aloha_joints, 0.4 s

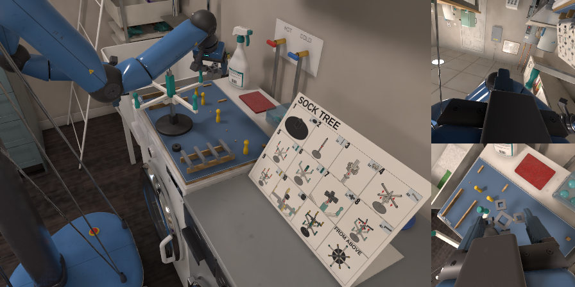R joints -10 23 90 22 -88 -33, 630 -36 1080, 33 43 -84, 74 -67 -5, 77. L joints -1 -14 89 88 -99 75, 291 -6 1018, -18 -98 0, 98 -18 0, 0. Torso joints 830. Base. Camera 174 -983 1570, 35 71 -62, 90 -44 0
[-0.011, -0.237, 1.557, 1.530, -1.731, 1.316, 0.00, -0.174, 0.404, 1.575, 0.377, -1.535, -0.579, 0.82, 0.830, 0.000, 0.000, 0.000]

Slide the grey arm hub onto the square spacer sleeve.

[-0.010, -0.236, 1.557, 1.530, -1.731, 1.317, 0.00, -0.248, 0.286, 1.961, 0.385, -1.813, -0.551, 0.72, 0.830, 0.000, 0.000, 0.000]
